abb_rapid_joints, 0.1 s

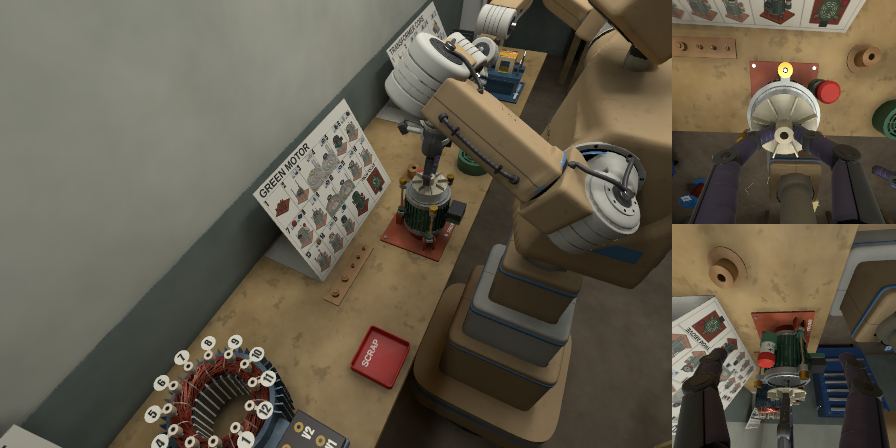R joints 107 45 -112 131 -42 2 1, 312 -117 180, 5 54 -84, -100 9 0, 126, tips 0 -75 146, 0 74 147. L joints 120 -1 -107 106 -64 23 -68, 314 47 204, 0 0 -100, 7 -100 0, 16, tips 0 17 146, 0 -16 147. Torso joints 543. Base. Camera 124 745 862, 38 -54 -76, -87 -48 -9
T_ROB_R: MoveAbsJ [107.3,45.1,-112.2,131.1,-41.7,2.2,0.6], vmax, fine, tool0;
T_ROB_R: g_MoveTo 126.1;
T_ROB_R: Set_thumb [0.0,-74.8,145.8];
T_ROB_R: Set_index [0.0,74.1,146.7];
T_ROB_L: MoveAbsJ [120.2,-1.2,-107.4,105.6,-64.4,23.3,-68.2], vmax, fine, tool0;
T_ROB_L: g_MoveTo 15.9;
T_ROB_L: Set_thumb [0.0,16.7,145.6];
T_ROB_L: Set_index [0.0,-15.8,146.6];
Set_torso [542.6];
Set_base [0.0,0.0,0.0];

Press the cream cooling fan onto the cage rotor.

T_ROB_R: g_MoveTo 125.5;
T_ROB_R: Set_thumb [0.0,-74.7,145.8];
T_ROB_R: Set_index [0.0,73.6,146.8];
T_ROB_L: MoveAbsJ [119.9,-1.2,-107.5,105.9,-64.3,22.9,-68.0], vmax, fine, tool0;
T_ROB_L: g_MoveTo 1.1;
T_ROB_L: Set_thumb [0.0,11.8,144.0];
T_ROB_L: Set_index [0.0,-7.6,143.4];
Set_base [0.0,-0.1,0.0];
